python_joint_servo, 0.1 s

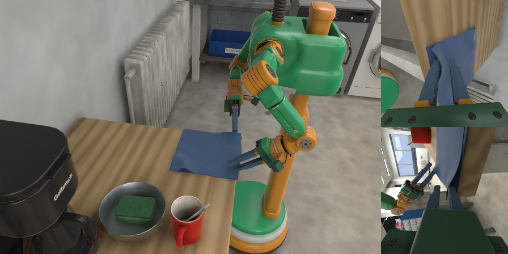R joints 26 5 -89 101 -143 22 -97, 148 247 875, -10 96 -26, -3 -26 -97, 16. L joints 139 71 86 104 86 95 -88, 134 426 875, 76 -5 -65, 64 -4 76, 18. Torso joints 770. Camera 145 1094 1516, 15 -78 -60, -98 -20 1
right.servo_j([0.460, 0.079, -1.553, 1.768, -2.501, 0.376, -1.700])
right.gripper.move(0.016)
left.servo_j([2.418, 1.248, 1.509, 1.810, 1.508, 1.656, -1.531])
left.gripper.move(0.018)
torso.move(0.770)

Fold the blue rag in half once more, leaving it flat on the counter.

right.servo_j([0.475, 0.159, -1.557, 1.847, -2.485, 0.373, -1.700])
left.servo_j([2.401, 1.299, 1.450, 1.772, 1.500, 1.730, -1.549])
